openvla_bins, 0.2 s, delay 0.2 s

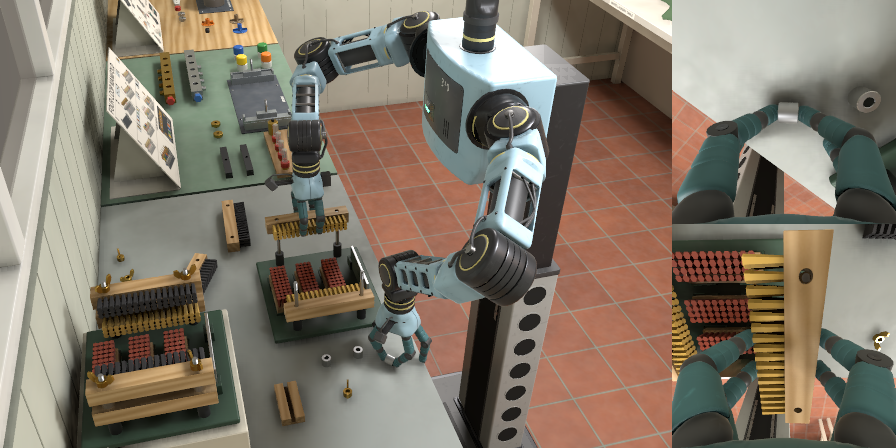R -63 -6 1659, 1 81 58, -23 -57 79, 51, tips 19 -32 130, 19 36 131, -19 36 131, -19 -32 131. L 124 265 1498, 1 81 59, -86 -30 42, 13, tips 19 19 129, 19 -10 131, -19 -51 131, -19 51 132. Base. Camera 1115, -1 -81 -59

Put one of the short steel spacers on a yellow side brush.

128 149 143 128 128 128 83 128 128 128 128 128 128 128 128 128 128 128 128 128 128 128 128 128 128 0 128 128 128 128 128 128 128 128 128 128 128 128 128 128 128
